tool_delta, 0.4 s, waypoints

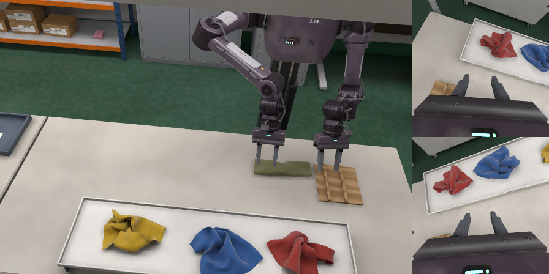R 251 1055 899, -2 88 -48, -96 12 25, 46. L 470 1053 877, -1 85 -53, -99 -7 -10, 51. Base. Camera 2130, 2 72 69, 100 -3 0

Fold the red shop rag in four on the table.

R529475490499512475500 L538498495495507521495 B500500500
